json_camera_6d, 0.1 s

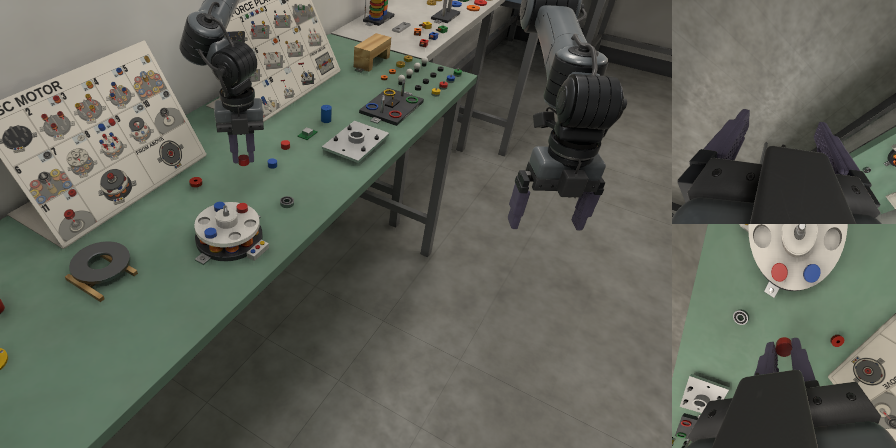R -201 -149 1189, -3 76 65, -99 8 -14, 23. L 338 -8 883, -3 76 65, -100 -2 -2, 94. Base. Camera 788, 3 -76 -65
{"right": {"position": [-0.201, -0.149, 1.189], "rotation": [0.159, 0.648, -0.745, -0.987, 0.084, -0.138], "gripper": 0.023}, "left": {"position": [0.338, -0.008, 0.883], "rotation": [0.000, 0.652, -0.758, -1.000, -0.020, -0.017], "gripper": 0.094}, "base": [0.000, 0.000, 0.000]}

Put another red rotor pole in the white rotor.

{"right": {"position": [-0.200, -0.121, 1.154], "rotation": [0.177, 0.647, -0.742, -0.984, 0.095, -0.151], "gripper": 0.018}, "left": {"position": [0.338, -0.008, 0.883], "rotation": [0.000, 0.652, -0.758, -1.000, -0.021, -0.017], "gripper": 0.094}, "base": [0.000, 0.000, 0.000]}
